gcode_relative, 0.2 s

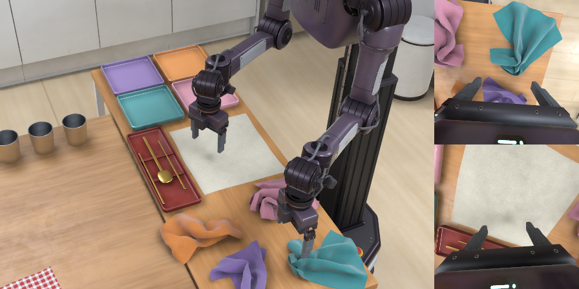R 420 -2 64, -1 0 -100, -45 89 0, 85. L 392 442 109, 0 0 -100, 0 100 0, 110. Base. Camera 1023 1300 1339, -33 -67 -67, -91 42 3

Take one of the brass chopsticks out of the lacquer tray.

T1 G91 G1 X8.6 Y0.6 Z1.5 A-0.1 B-0.5 C5.6 S78.0
